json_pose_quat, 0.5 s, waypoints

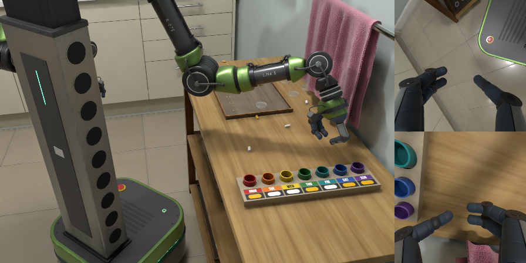R 249 -740 811, 6 0 -100, 41 91 3, 22, tips 0 -20 129, 12 19 130, -12 18 130. L 189 236 687, 34 5 -94, -93 -14 -34, 49, tips 0 34 146, 12 -33 147, -12 -33 147. Base. Camera -734 -982 1482, 67 49 -55, 58 -81 -3
{"right": {"position": [0.249, -0.740, 0.811], "rotation": [0.029, 0.208, 0.978, 0.007], "gripper": 0.022, "thumb": [0.000, -0.020, 0.129], "index": [0.012, 0.019, 0.130], "middle": [-0.012, 0.018, 0.130]}, "left": {"position": [0.189, 0.236, 0.687], "rotation": [0.132, -0.745, 0.644, -0.113], "gripper": 0.049, "thumb": [0.000, 0.034, 0.146], "index": [0.012, -0.033, 0.147], "middle": [-0.012, -0.033, 0.147]}, "base": [0.000, 0.000, 0.000]}

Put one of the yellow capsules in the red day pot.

{"right": {"position": [0.329, -0.618, 0.812], "rotation": [0.027, 0.219, 0.975, 0.010], "gripper": 0.016, "thumb": [0.000, -0.017, 0.128], "index": [0.012, 0.016, 0.129], "middle": [-0.012, 0.016, 0.129]}, "left": {"position": [0.188, 0.236, 0.687], "rotation": [0.131, -0.745, 0.645, -0.113]}, "base": [0.000, 0.000, 0.001]}
